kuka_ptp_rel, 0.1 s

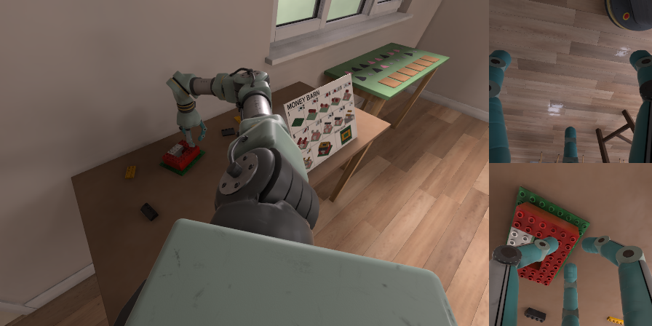R joints 48 79 -58 68 -122 94 -22, 385 -664 847, 0 -1 -100, -95 32 -1, 34, tips 0 -26 147, 21 12 147, -21 12 147. L joints 110 39 66 113 -70 -115 -28, 52 606 1086, 0 0 -100, 0 -100 0, 142, tips 0 82 147, 71 -41 147, -71 -41 147. Torso joints 369. Base. Head -78 47. Camera 42 -79 1403, 14 -66 -74, -98 -21 0

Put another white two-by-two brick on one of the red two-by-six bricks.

R: PTP_REL {A1 -2.55, A2 5.21, A3 -2.15, A4 5.93, A5 4.99, A6 -5.58, A7 6.01}
R: GRIP(47.8)
L: PTP_REL {A1 -0.04, A2 -0.08, A3 0.04, A4 0.00, A5 -0.01, A6 0.02, A7 0.07}
